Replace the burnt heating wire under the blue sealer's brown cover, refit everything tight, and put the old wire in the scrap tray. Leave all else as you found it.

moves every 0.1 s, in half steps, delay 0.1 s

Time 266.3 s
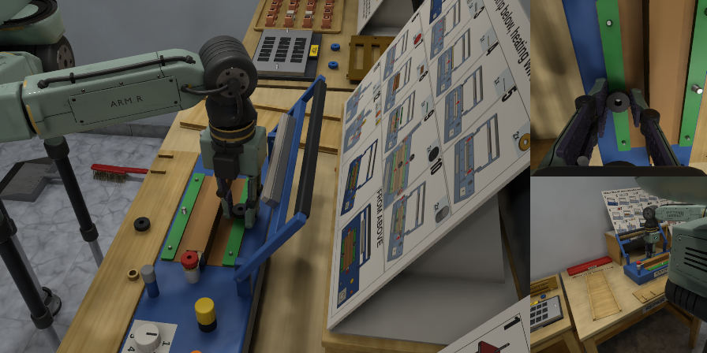C540 R484646401500600500403500526026e395591385

R502500500
hold
R500500500
hold
hold
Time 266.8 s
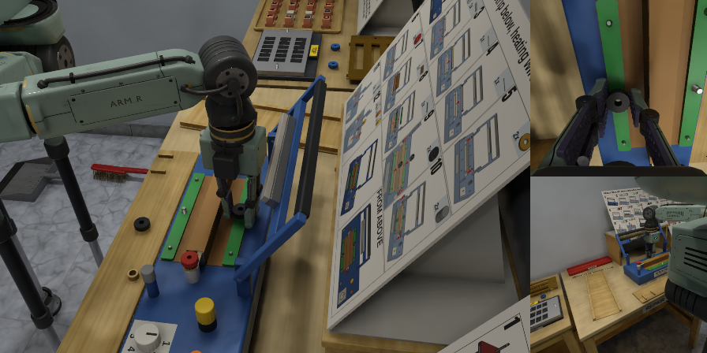C540 R484646401500600500403500526025e395591385

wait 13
R500500500500492500500
R500500500500480500500
R500500500500472500500
R500500502500470500500
R500500502500470500500
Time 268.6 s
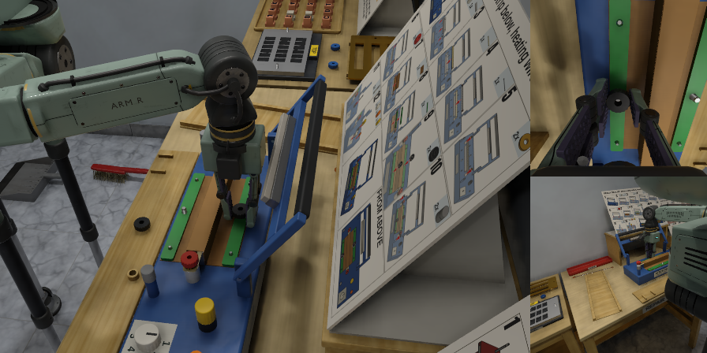C540 R484646401500600500401500511025e395592385

R500500502500470500500
R500500500500470500500
R500500500500468500500
R500500500500468500500
R500500500500470500500
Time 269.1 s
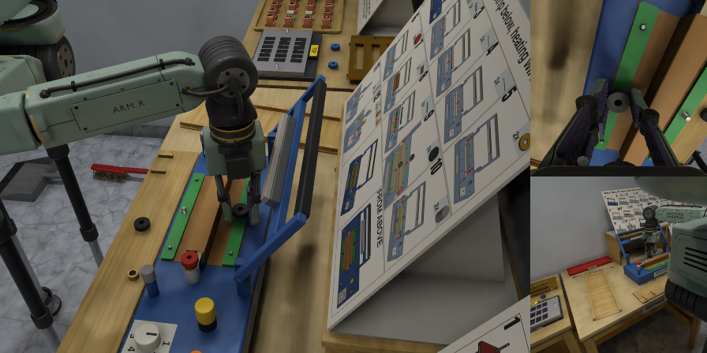C540 R484646401500600500402500481025e396595384

R500500500500470500500
R500500500500470500500
R500500500500470500500
R500500502500470500500
R500500502500470500500
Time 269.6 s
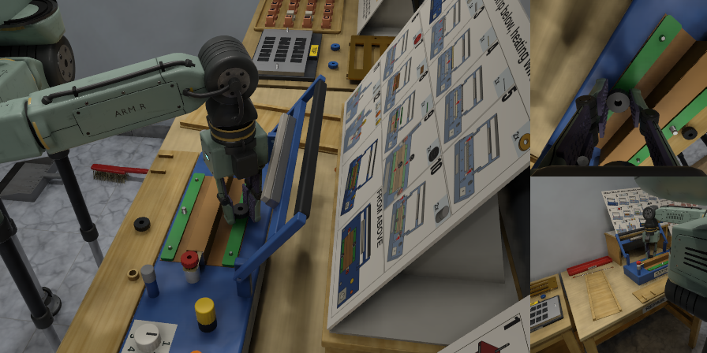C540 R484646401500600500411500454025e397598384

R500500500500470500500
R500500500500470500500
R500500500500470500500
R500500500500476500500
hold
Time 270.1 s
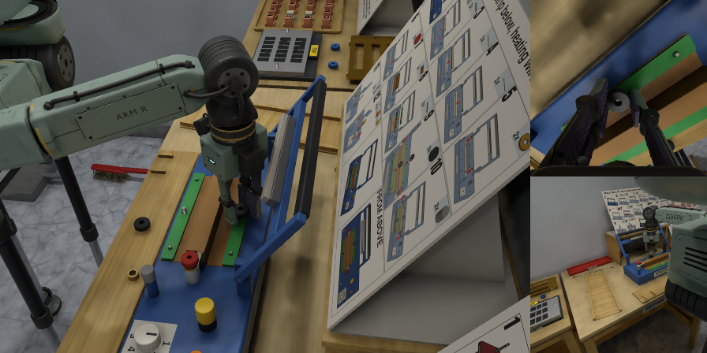C540 R485646401500600500427500431025e397601383

hold
R500500500500500500500
hold
R500500500500482500500
R500500500500452500500
R500500500500434500500
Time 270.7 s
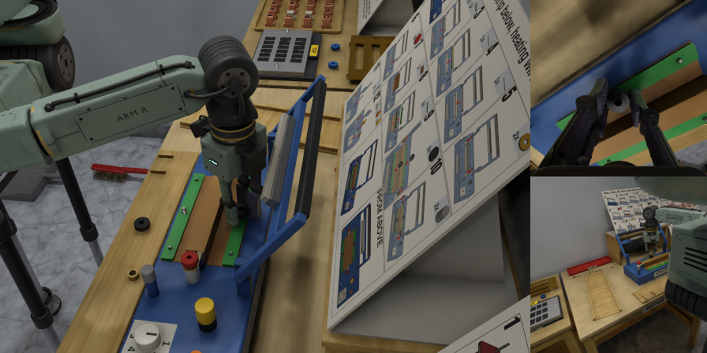C540 R485646401500600500437500422025e397601383

R500500500500428500500
R500500502500426500500
R500500502500424500500
R500500500500442500500
R500500500500474500500
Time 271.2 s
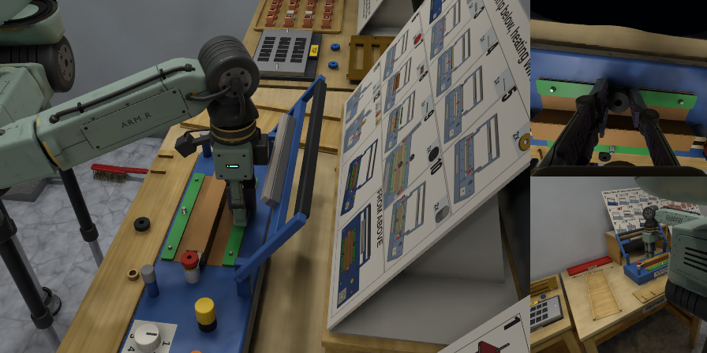C540 R485646401500600500500500400025e399607383

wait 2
R500500500500500500500
hold
R500498500e498488502
R500496500
R500500500
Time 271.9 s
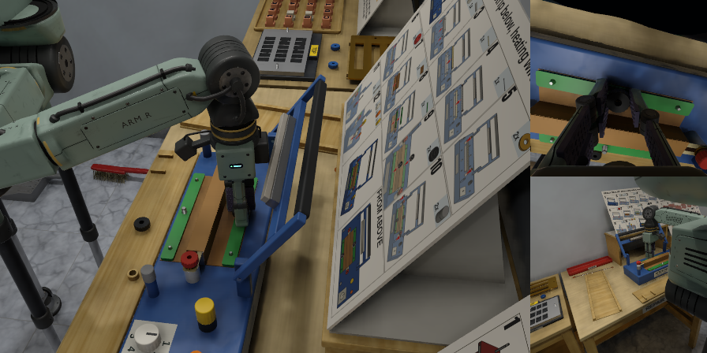C540 R485646401500600500507500400025e399607383

hold
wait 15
R500500500500500500514
hold
hold
hold
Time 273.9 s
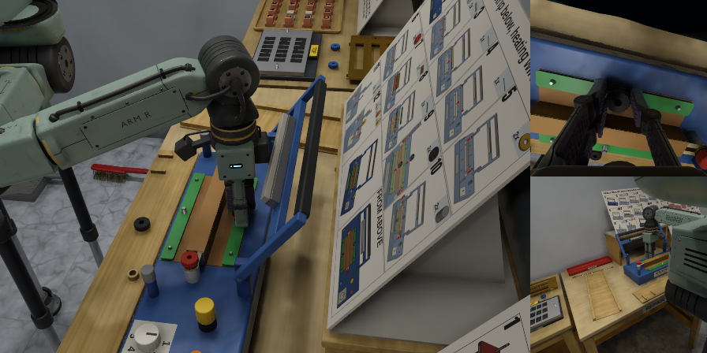C540 R485646401500600500507500400032e399606383

hold
hold
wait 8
R500500502500530500494e491464504
R500500502500560500500e489452506
R500500500500574500500
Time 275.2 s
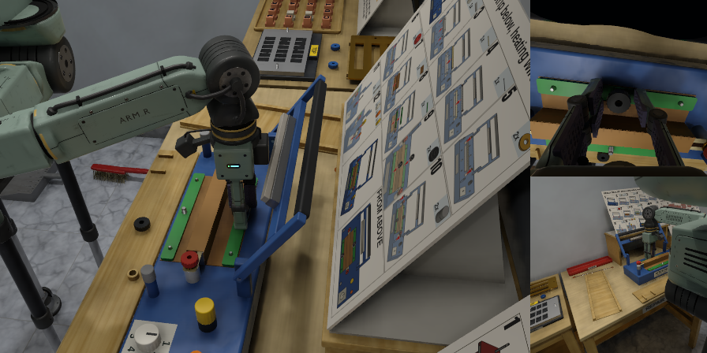C540 R485646401500600500491500400035e398603383

R500500500500584500500e495482503
R500500500500588500500
R500498500500592500500e495478505
R500500498500594500500
R500500498500594500500e495476505
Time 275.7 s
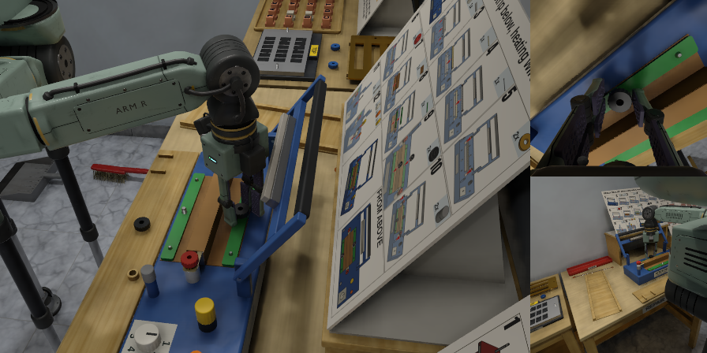C540 R485646401500600500421500439033e397597384

R500500500500590498500
R498500500500588500500
R500500500500580500500
R502498500500568500500
R500500500500540500500
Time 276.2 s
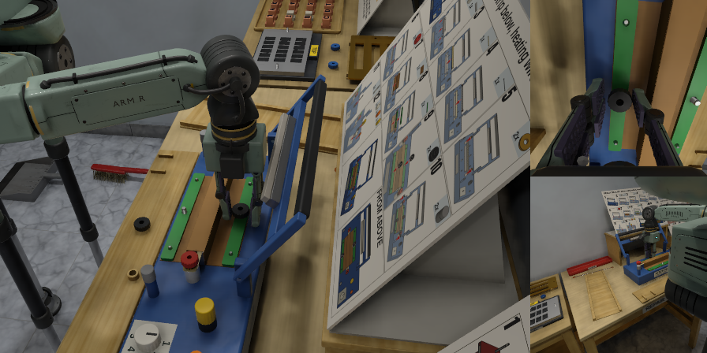C540 R485646401500600499401500515033e396592385

R500500500500512500500
hold
R500500500
R500500500500500500467
hold
hold
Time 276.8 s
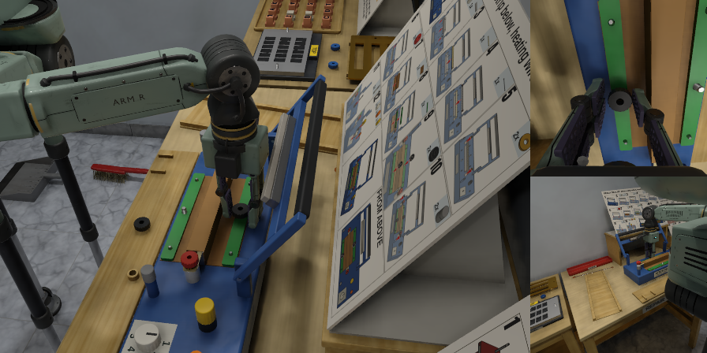C540 R485646401500600500404500527031e396591386

hold
R502500498
hold
hold
R500500500
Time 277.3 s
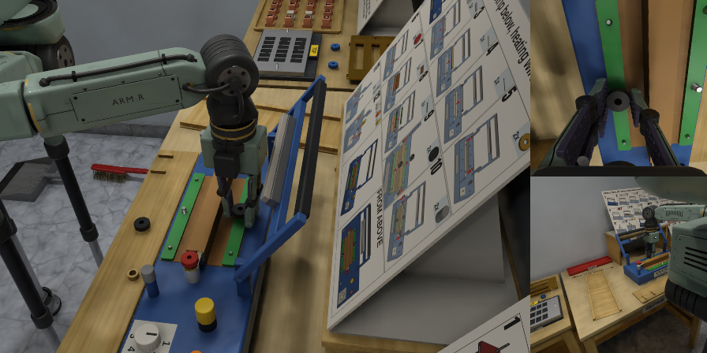C540 R484646401500600500404500526025e396591386

hold
hold
hold
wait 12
R500500500500492500500
R500500500500480500500
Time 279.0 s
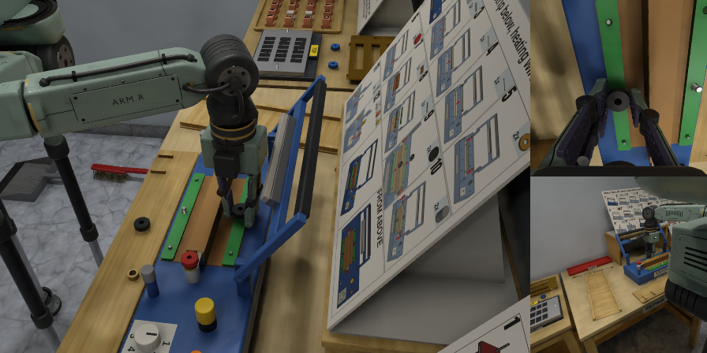C540 R484646401499600500403500526025e396591386

R500500500500472498500
R500500500500470500500
R500500500500470500500
R500500500500470498500
R500500500500470500500
